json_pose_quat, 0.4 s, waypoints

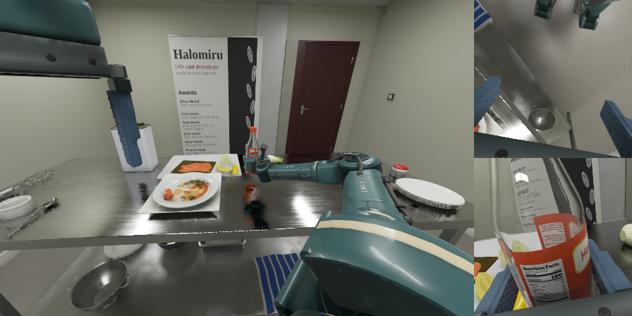R 544 -689 122, 78 -62 -9, -62 -78 2, 65. L 285 -56 373, 0 0 -100, 1 100 0, 110. Camera 92 -70 437, 61 -69 -39, -75 -67 0
{"right": {"position": [0.544, -0.689, 0.122], "rotation": [0.230, 0.698, -0.237, 0.636], "gripper": 0.065}, "left": {"position": [0.285, -0.056, 0.373], "rotation": [0.001, -0.003, -1.000, -0.001], "gripper": 0.110}}

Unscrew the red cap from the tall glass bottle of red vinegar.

{"right": {"position": [0.535, -0.626, 0.144], "rotation": [0.181, 0.713, -0.182, 0.653], "gripper": 0.055}, "left": {"position": [0.298, -0.057, 0.370], "rotation": [0.001, -0.048, -0.999, -0.001], "gripper": 0.097}}
